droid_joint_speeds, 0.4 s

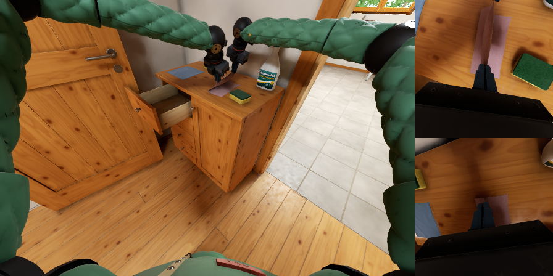R joints 107 29 -103 75 -88 74 -92, 1003 -143 938, 33 2 -94, -62 -75 -23, 2. L joints 121 22 -117 98 88 -55 36, 865 -44 942, 49 -14 -86, -61 -76 -23, 2. Torso joints 457. Camera 145 -2 1220, 72 1 -70, 2 -100 0

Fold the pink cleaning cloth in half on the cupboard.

[0.00, 0.01, 0.00, 0.01, -0.01, 0.00, 0.00, 1.00, 0.00, 0.00, 0.00, 0.01, 0.00, -0.01, 0.01, 1.00, 0.000]
